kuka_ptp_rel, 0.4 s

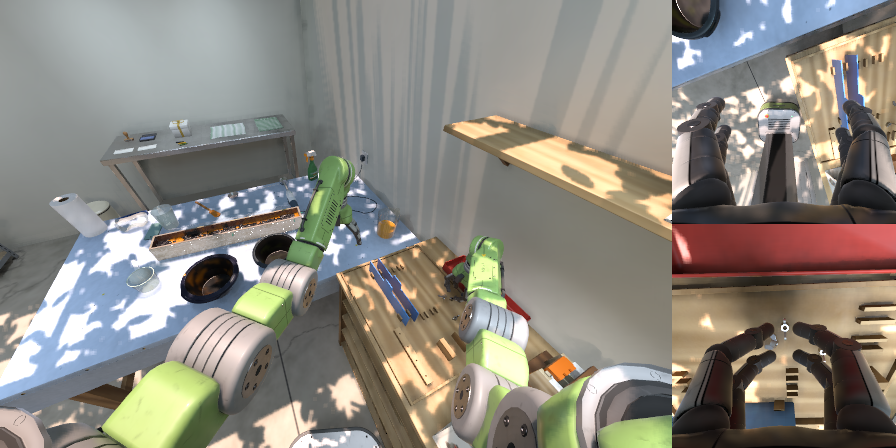R joints 33 27 34 23 149 102 -84, 541 -494 65, 0 0 -100, -94 -33 0, 19, tips 18 -18 146, 18 18 147, -18 18 147, -18 -18 146. L joints -23 65 -11 62 112 157 -135, 636 -38 290, 0 0 -100, 0 -100 0, 126, tips 18 74 147, 18 -74 147, -18 -74 147, -18 74 147. Torso joints 845. Base. Camera 118 -7 847, 73 -4 -69, -6 -100 0

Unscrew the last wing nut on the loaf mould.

R: PTP_REL {A1 0.25, A2 -3.96, A3 8.63, A4 1.78, A5 -4.41, A6 9.06, A7 2.23}
R: GRIP(33.2)
R: SET_thumb({thumb_x -0.1, thumb_y -7.4, thumb_z 0.0})
R: SET_index({index_x 0.0, index_y 6.9, index_z 0.0})
R: SET_middle({middle_x 0.0, middle_y 7.5, middle_z 0.1})
R: SET_ring({ring_x 0.0, ring_y -6.5, ring_z -0.7})
L: PTP_REL {A1 0.01, A2 0.50, A3 0.33, A4 0.16, A5 -2.91, A6 3.21, A7 -2.92}
SET_torso({t1 -8.5})
